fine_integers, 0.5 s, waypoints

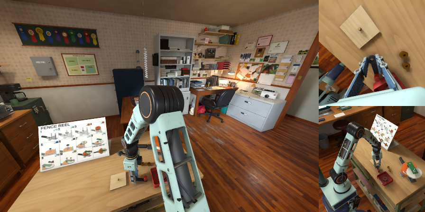R 451 63 35, 0 0 -100, 87 -49 0, 27. Camera 6 98 683, 84 -37 -39, -40 -92 0
45141,6279,3469,-27117,-15848,-14,2664

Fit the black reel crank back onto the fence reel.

46581,3509,12431,-26784,-16339,-30,1378
